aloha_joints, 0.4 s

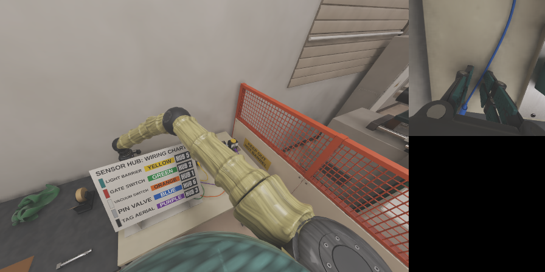R joints 93 -8 44 55 -59 -54 -27, 873 173 880, 4 1 -100, -98 19 -4, 26. Torso joints 817. Base. Camera 127 -36 1675, 69 -32 -65, -42 -91 0
[1.620, -0.131, 0.776, 0.964, -1.033, -0.941, -0.468, 0.23, 0.817, 0.000, 0.000, 0.000]

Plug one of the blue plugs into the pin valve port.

[1.623, -0.173, 0.747, 0.939, -1.043, -0.922, -0.387, 0.25, 0.817, 0.000, 0.000, 0.001]
